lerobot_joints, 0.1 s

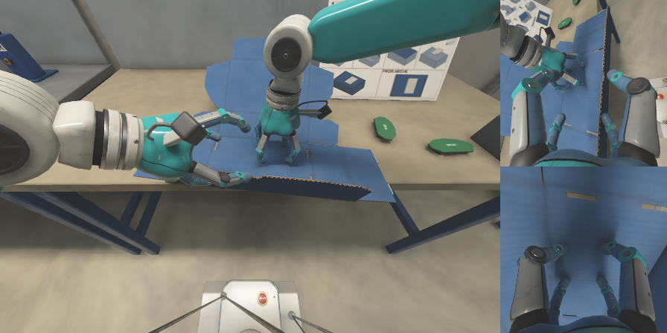R joints 68 21 -86 76 73 -71 -64, 446 -59 816, 0 0 -100, -71 70 0, 65, tips 0 -39 123, 37 0 123, 0 39 123, -39 0 123. L joints 5 24 -39 127 -149 58 -98, 342 37 908, 42 -70 -58, -86 -52 0, 90, tips 0 52 124, 52 0 123, 0 -52 124, -50 0 123. Torso joints 516. Base. Head 0 50. Camera 152 0 1105, 64 0 -77, 0 -100 0
{"right_j1.pos": 68.0, "right_j2.pos": 21.0, "right_j3.pos": -85.6, "right_j4.pos": 76.1, "right_j5.pos": 72.9, "right_j6.pos": -70.9, "right_j7.pos": -64.4, "right_grip.pos": 51, "right_thumb_x.pos": 0.0, "right_thumb_y.pos": -39.5, "right_thumb_z.pos": 123.5, "right_index_x.pos": 37.4, "right_index_y.pos": 0.0, "right_index_z.pos": 123.2, "right_middle_x.pos": 0.0, "right_middle_y.pos": 38.5, "right_middle_z.pos": 123.3, "right_ring_x.pos": -39.5, "right_ring_y.pos": 0.0, "right_ring_z.pos": 123.4, "left_j1.pos": 5.0, "left_j2.pos": 24.4, "left_j3.pos": -38.8, "left_j4.pos": 127.0, "left_j5.pos": -148.9, "left_j6.pos": 58.4, "left_j7.pos": -98.2, "left_grip.pos": 72, "left_thumb_x.pos": 0.0, "left_thumb_y.pos": 51.9, "left_thumb_z.pos": 123.6, "left_index_x.pos": 51.6, "left_index_y.pos": 0.0, "left_index_z.pos": 123.3, "left_middle_x.pos": 0.0, "left_middle_y.pos": -51.9, "left_middle_z.pos": 123.6, "left_ring_x.pos": -50.3, "left_ring_y.pos": 0.0, "left_ring_z.pos": 122.7, "t1.pos": 516.1, "forward.pos": 0.0, "left.pos": 0.0, "turn_left.pos": 0.0, "pan.pos": 0.0, "tilt.pos": 50.1}

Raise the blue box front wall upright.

{"right_j1.pos": 67.7, "right_j2.pos": 20.8, "right_j3.pos": -86.0, "right_j4.pos": 75.9, "right_j5.pos": 72.5, "right_j6.pos": -70.5, "right_j7.pos": -64.3, "right_grip.pos": 53, "right_thumb_x.pos": 0.0, "right_thumb_y.pos": -39.5, "right_thumb_z.pos": 123.5, "right_index_x.pos": 40.9, "right_index_y.pos": 0.0, "right_index_z.pos": 124.1, "right_middle_x.pos": 0.0, "right_middle_y.pos": 41.6, "right_middle_z.pos": 124.3, "right_ring_x.pos": -39.3, "right_ring_y.pos": 0.0, "right_ring_z.pos": 123.5, "left_j1.pos": 7.2, "left_j2.pos": 24.4, "left_j3.pos": -38.3, "left_j4.pos": 123.6, "left_j5.pos": -147.0, "left_j6.pos": 56.7, "left_j7.pos": -99.3, "left_grip.pos": 72, "left_thumb_x.pos": 0.0, "left_thumb_y.pos": 52.3, "left_thumb_z.pos": 123.6, "left_index_x.pos": 51.9, "left_index_y.pos": 0.0, "left_index_z.pos": 123.3, "left_middle_x.pos": 0.0, "left_middle_y.pos": -51.6, "left_middle_z.pos": 123.8, "left_ring_x.pos": -41.4, "left_ring_y.pos": 0.0, "left_ring_z.pos": 122.8, "t1.pos": 516.0, "forward.pos": 0.0, "left.pos": 0.0, "turn_left.pos": 0.0, "pan.pos": 0.0, "tilt.pos": 50.0}
